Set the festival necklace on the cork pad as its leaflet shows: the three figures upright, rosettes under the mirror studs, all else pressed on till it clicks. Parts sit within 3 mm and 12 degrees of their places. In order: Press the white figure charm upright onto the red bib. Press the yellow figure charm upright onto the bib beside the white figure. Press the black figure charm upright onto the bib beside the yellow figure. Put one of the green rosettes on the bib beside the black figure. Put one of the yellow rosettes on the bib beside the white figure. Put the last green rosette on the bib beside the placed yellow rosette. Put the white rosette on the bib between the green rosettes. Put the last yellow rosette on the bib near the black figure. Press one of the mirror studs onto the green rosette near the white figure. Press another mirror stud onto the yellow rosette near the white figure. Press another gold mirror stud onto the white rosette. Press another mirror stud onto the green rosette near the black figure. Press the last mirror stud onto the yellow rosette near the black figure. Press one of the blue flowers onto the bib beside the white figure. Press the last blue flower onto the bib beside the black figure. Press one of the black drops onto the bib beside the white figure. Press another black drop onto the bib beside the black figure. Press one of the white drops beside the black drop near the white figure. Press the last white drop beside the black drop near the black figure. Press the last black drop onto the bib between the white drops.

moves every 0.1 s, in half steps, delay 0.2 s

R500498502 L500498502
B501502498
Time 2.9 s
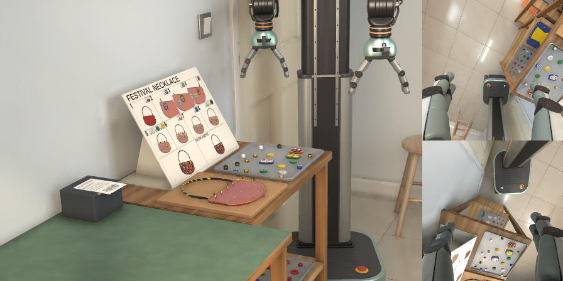C517 R545621847500600500600500493126t500425646i512574647m488574647e553573926 L617614740500600500400500506126t500575645i512426647m488426647e638557817

B503507494
B506515487
B509523481
L510500499 B512530474
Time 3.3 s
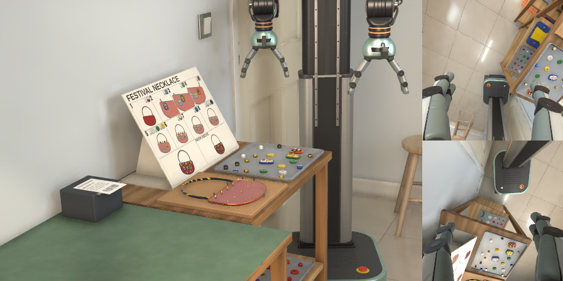C517 R545621847500600500600500492126t500425646i512574647m488574647e554573925 L617614739500600500400500508126t500575645i512426647m488426647e639557816

R510498499 B515537468
B518544462
B520549458
B522554453
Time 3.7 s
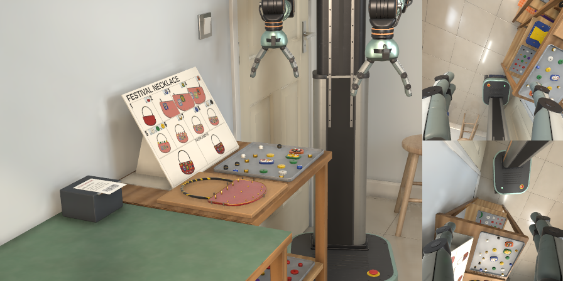C517 R555621846500600500599500484126t500425646i512574647m488574647e568573923 L618614732500600500401500515126t500575645i512426647m488426647e644557808

B524557449
B527562445
B528565443
B529568441
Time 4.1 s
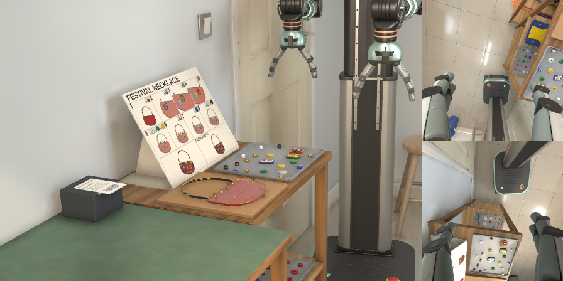C517 R571621842500600500596500471126t500425646i512574647m488574647e593573917 L617614721500600500404500529126t500575645i512426647m488426647e653557793

B530568440
B530568439
B530569439
B529568440
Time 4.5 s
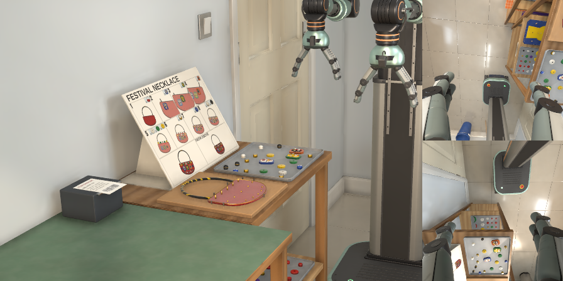C517 R589621834500600500589500455126t500425646i512574647m488574647e623573905 L614614706500600500411500545126t500575645i512426647m488426647e662557772

B529566442
B527562445
B526560447
B523555451
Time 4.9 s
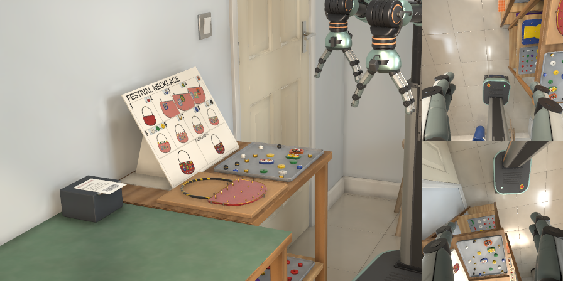C517 R605621823500600500580500441126t500425646i512574647m488574647e651573887 L608614693500600500419500559126t500575645i512426647m488426647e667557750

B521549457
B518544461
B516539466
B512532472
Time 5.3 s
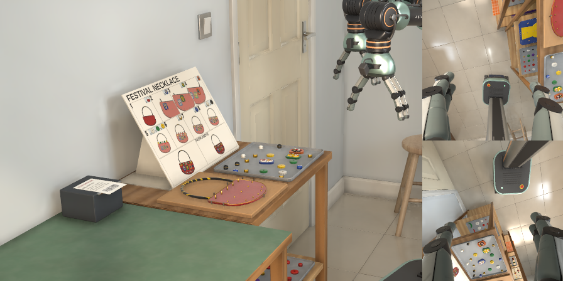C517 R618621811500600500571500429126t500425646i512574647m488574647e676573865 L602614682500600500429500571126t500575645i512426647m488426647e668557727

B509524479
B506517485
B504509492
B503504497
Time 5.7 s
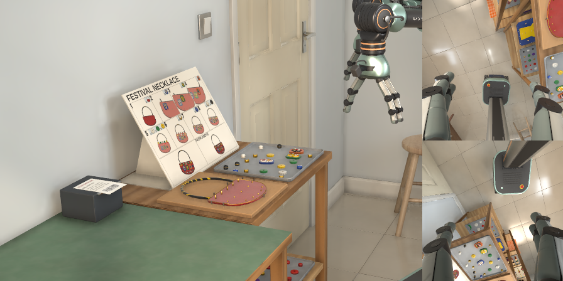C517 R623621806500600500566500425126t500425646i512574647m488574647e683573857 L598614678500600500434500575126t500575645i512426647m488426647e667557720

B506503498
B512508496
B520513493
B527518490
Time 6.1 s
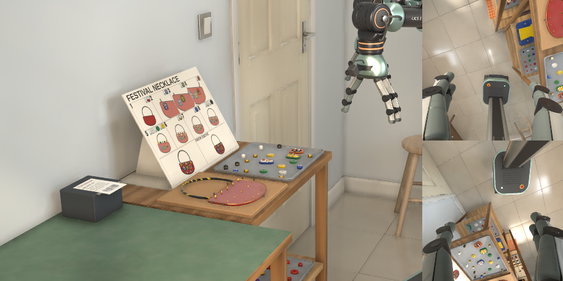C517 R623621805500600500565500424126t500425646i512574647m488574647e685573854 L597614678500600500435500576126t500575645i512426647m488426647e666557717

B533522488
B538526486
B544529484
B550531482
